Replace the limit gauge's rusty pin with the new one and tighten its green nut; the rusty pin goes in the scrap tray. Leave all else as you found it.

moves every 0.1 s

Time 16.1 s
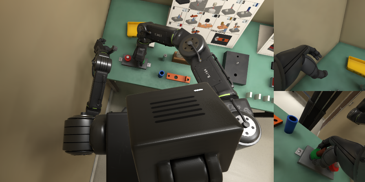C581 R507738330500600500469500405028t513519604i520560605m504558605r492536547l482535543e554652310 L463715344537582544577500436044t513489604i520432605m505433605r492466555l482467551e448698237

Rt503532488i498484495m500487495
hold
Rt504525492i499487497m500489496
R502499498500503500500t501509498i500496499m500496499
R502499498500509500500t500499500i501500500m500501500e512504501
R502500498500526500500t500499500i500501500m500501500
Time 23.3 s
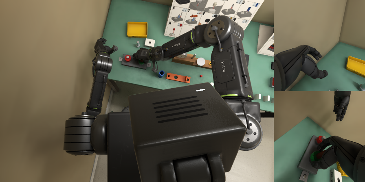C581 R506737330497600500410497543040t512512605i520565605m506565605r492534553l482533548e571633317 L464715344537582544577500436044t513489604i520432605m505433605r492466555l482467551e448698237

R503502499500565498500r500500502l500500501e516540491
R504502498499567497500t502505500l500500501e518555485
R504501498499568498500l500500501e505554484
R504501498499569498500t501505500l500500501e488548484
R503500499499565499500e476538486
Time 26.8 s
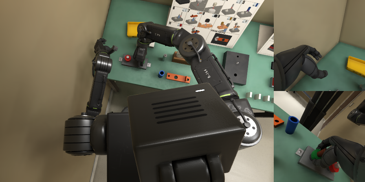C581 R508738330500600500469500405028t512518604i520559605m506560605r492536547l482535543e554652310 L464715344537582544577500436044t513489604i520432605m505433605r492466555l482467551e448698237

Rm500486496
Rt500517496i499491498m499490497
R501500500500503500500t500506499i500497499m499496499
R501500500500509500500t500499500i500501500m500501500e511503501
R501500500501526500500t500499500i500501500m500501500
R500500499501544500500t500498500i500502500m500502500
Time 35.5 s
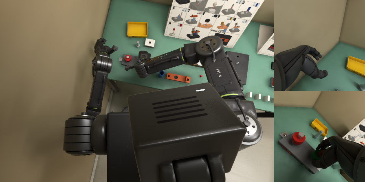C581 R507738330500600500507500600031t513516604i520559605m505560605r491534556l482533550e571655310 L464715344537582544577500436044t513489604i520432605m505433605r492466555l482467551e448698237

R501499499500438500500t504541482i498480493m499481492
R502499499501429500500t504543479i498479493m499480491l500500498
R502498499501425501500t503541479r500500498l500500498
R502498500501424501500t501537482i497484494m501482492r500500498e503456514
R502498500500423501500t498531487i497488496m502486495r500500498l501500498
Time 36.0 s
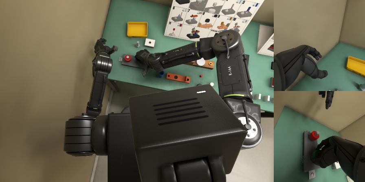C581 R507738330500600501426500568024t517520604i521556604m502558604r491534552l482533546e582646313 L464715344537582544577500436044t513489604i520432605m505433605r492466555l482467551e448698237

R503498501500423500500t495523493i498492498m503490497r500500498
R502497502500423500500t493516495i499496499m502494498r500500498l500501498e457469510
R502497502500423500500t492511497i499498500m502496499r500500498e460490504
R502498502500423499500t491509498i499500500m501498499r500501498l500500498e466512498
R502498502501423498500t492508498i500502500m501500500l500501499e469529493
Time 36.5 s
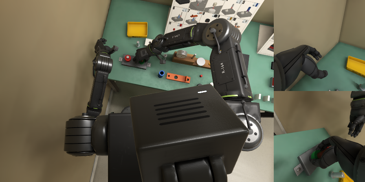C581 R507737329497600501404498471029t516516604i520557605m505558604r492534549l482534544e570636316 L464715344537582544577500436044t513489604i520432605m505433605r492466555l482467551e448698237

R502499503501424497500t492514497i500499500m500498500e466540487
R502500502501424497500t496523494i499494498m500495498r500501499e456545481
R503500501501439497500t499532489i498487496m499489495
R503500500500461498500t501532488i498484495m499486495r500501499
Rt502532488i498481494m499483494r500501499
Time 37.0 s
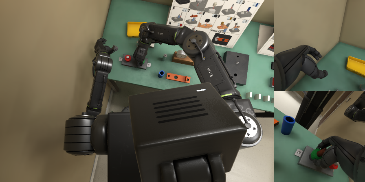C581 R507737330499600501464500407027t510520604i521560605m505560605r492535548l482535543e556650311 L464715344537582544577500436044t513489604i520432605m505433605r492466555l482467551e448698237

R501499499500493499500t504532488i497480494
Rt504530489i497482495l500500499
Rt504527491i497486497m501487496
Rt504520494i498489497m501490497
R501500499500502500500t502510498i499495499m500495499e502504499
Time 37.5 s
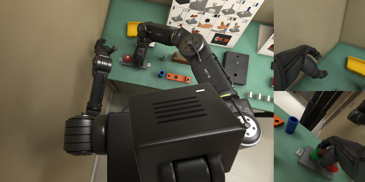C581 R507737330500600500469500405028t509519604i521559605m505560605r492536547l481535543e554651311 L464715344537582544577500436044t513489604i520432605m505433605r492466555l482467551e448698237

R501500499500505500500t499500500i500499500m499499500l500500501e507505499
R501500499500518500500t499499500i500501500m499500500e523503502
R501500499501537500500t500499500i500501500m500501500
R501500499501553500500t501499500i500502500m500502500
R501499499500563501500t501497500i500503500m500503500
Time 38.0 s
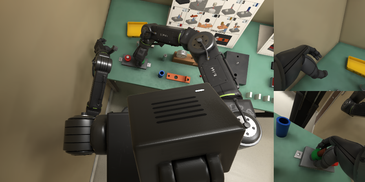C581 R508738330501600501442501419032t509517604i521562606m504562606r492536547l481535543e564650312 L464715344537582544577500436044t513489604i520432605m505433605r492466555l482467551e448698237

R500498499500567501500t502495500i499504500m500505500r500500501l500500501e556487503
R500497498500569502500t502497500m501504499r500498505l501498504
R499497498500562502500t503499500m501501500r500499504l501499503
R499497497500550503500i499499500m501499500l501499504
R499497497499538503500m500498500r500498503l500499503
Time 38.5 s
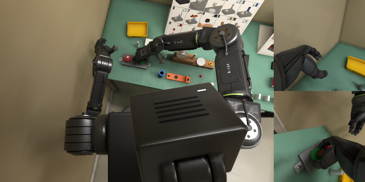C581 R507738330501600501401501490039t512514604i520565606m505566605r492535551l482534547e578641315 L464715344537582544577500436044t513489604i520432605m505433605r492466555l482467551e448698237

R499498498499531502500r500498503
R500498499500529502500e477477506
R500499499500536501500l500500501e479482504
R501499500500547500500r500501501e489494501
R502500500500558499500t501502500e501511498
